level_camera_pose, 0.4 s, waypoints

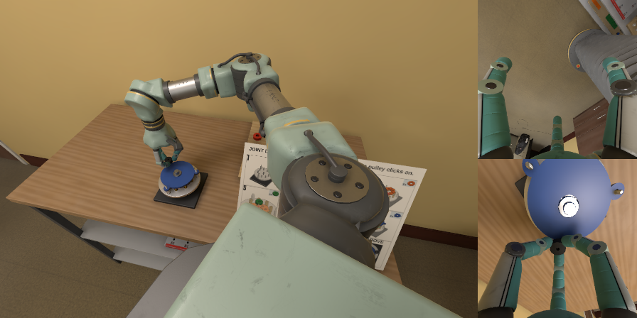R -241 523 467, 0 100 1, -93 0 -36, 19, tips 0 -17 146, 17 6 146, -14 11 147. L -425 239 -159, 0 100 0, 53 0 85, 142, tips 0 82 147, 71 -41 147, -71 -41 147. Base. Head -58 48. Camera 623, 0 74 67, 100 0 0
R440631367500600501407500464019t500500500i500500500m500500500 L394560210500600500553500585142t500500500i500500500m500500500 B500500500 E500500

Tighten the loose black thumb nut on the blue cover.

R440630367500600500407500464024t500497500i503502500m498502500 B500500501
